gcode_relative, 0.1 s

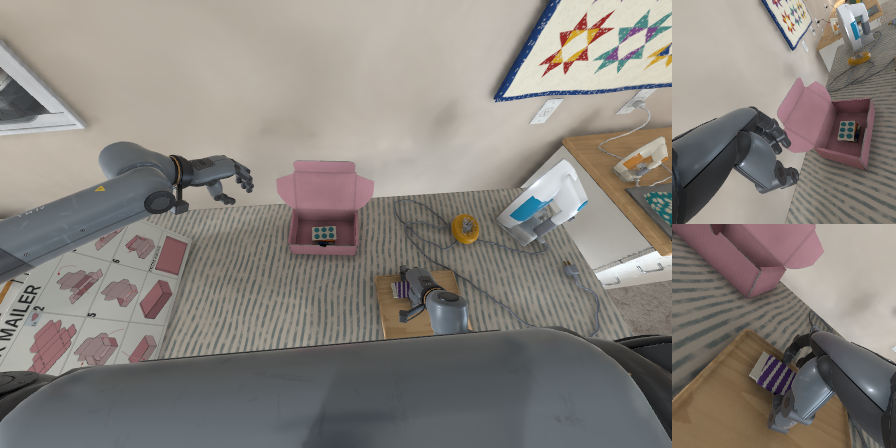R 312 -240 923, 0 -1 -100, 100 -1 0, 29, tips 17 15 110, 27 77 111, 6 45 65, -13 42 58. L 514 205 1178, 10 -11 -99, -69 71 -14, 32, tips 17 -22 124, 26 -71 124, 6 -71 125, -15 -71 121. Base. Head -5 59. Camera 118 -6 1661, 51 -4 -86, -8 -100 0

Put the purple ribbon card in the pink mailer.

T1 G91 G1 X0.0 Y0.1 Z4.3 A0.0 B0.0 C0.0 S25.9
T2 G91 G1 X0.0 Y0.0 Z0.0 A0.0 B0.0 C0.0 S31.6
